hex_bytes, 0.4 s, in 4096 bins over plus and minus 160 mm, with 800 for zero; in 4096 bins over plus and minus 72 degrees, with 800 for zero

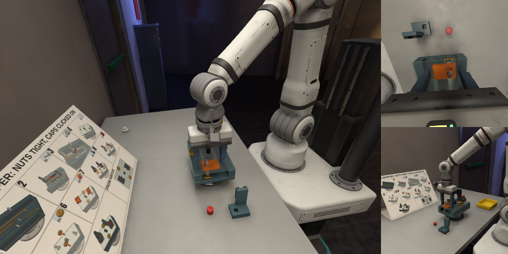R 35 365 404, 1 100 0, -99 1 -13, 63. Base. Camera 474, -3 51 86, 100 6 0

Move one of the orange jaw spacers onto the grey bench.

801806802800800800A51800800800
